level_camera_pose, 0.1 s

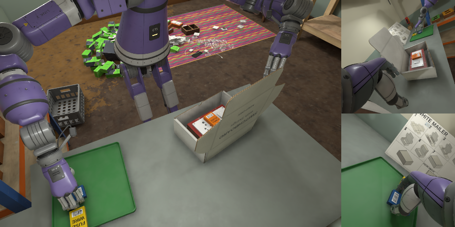R -309 658 269, 0 100 -2, 50 -2 -87, 37, tips 16 20 124, 21 71 125, 4 72 125, -13 72 122. L 349 486 649, -5 100 -8, 45 10 89, 70, tips 15 -4 124, 21 -90 125, 4 -89 125, -12 -89 121. Base. Camera 677, -2 74 67, 100 3 0
R423664317500600498550498413037t500500500i500500500m500500500r500500500 L587622412495600492545510589070t500500500i500500500m500500500r500500500 B500500500

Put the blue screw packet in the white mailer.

R423660317500600498550498413022t501523494i500486497m500492498r500497499
